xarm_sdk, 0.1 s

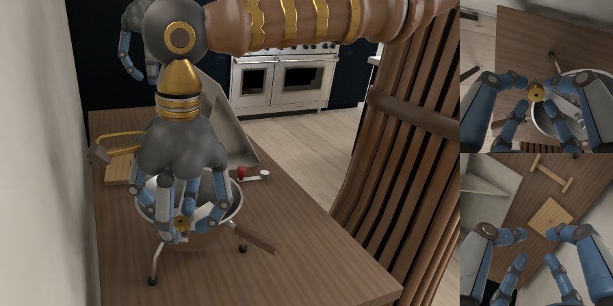R 620 -302 278, 0 0 -100, 95 -32 0, 50, tips 0 -35 179, 34 0 179, 0 35 179, -34 0 179. L 704 140 164, 0 0 -100, 79 -61 0, 45, tips 0 32 178, 33 0 178, 0 -32 178, -33 0 179. Camera 841 540 508, -42 -78 -47, -89 45 6
right.set_servo_cartesian([620.4, -302.4, 277.9, -179.8, -0.1, 71.3])
right.set_gripper_position(217)
right.move_thumb(0.0, -34.8, 178.6)
right.move_index(34.4, 0.2, 178.9)
right.move_middle(0.4, 34.7, 178.7)
right.move_ring(-34.5, -0.1, 178.9)
left.set_servo_cartesian([703.8, 140.2, 164.4, -179.7, 0.1, 52.1])
left.set_gripper_position(196)
left.move_thumb(0.0, 32.4, 178.4)
left.move_index(32.7, 0.0, 178.4)
left.move_middle(0.3, -32.3, 178.4)
left.move_ring(-32.5, 0.1, 179.0)

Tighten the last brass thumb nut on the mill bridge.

right.set_servo_cartesian([620.3, -302.2, 278.0, -179.8, 0.0, 71.3])
right.set_gripper_position(218)
right.move_thumb(0.0, -35.7, 178.7)
right.move_index(34.3, 0.2, 178.9)
right.move_middle(0.2, 34.2, 178.7)
right.move_ring(-34.2, -0.1, 179.0)
left.set_servo_cartesian([703.8, 140.2, 164.4, -179.8, 0.1, 52.0])
left.set_gripper_position(168)
left.move_thumb(0.0, 27.4, 179.4)
left.move_index(27.7, 0.0, 179.4)
left.move_middle(0.3, -27.3, 179.4)
left.move_ring(-26.5, 0.1, 179.0)
